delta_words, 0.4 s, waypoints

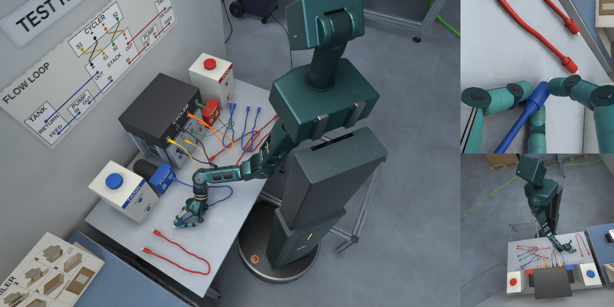R -302 1216 357, -69 53 -49, -71 -43 55, 19, tips 0 -14 152, 19 11 151, -15 8 151. Base. Camera 2055, -6 86 50, 100 6 0

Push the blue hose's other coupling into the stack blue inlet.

R right 18 up 46 away 23 tipaway 2 cw 9 tipleft 1 close 19t500515492i483489491m517489490 B500500500
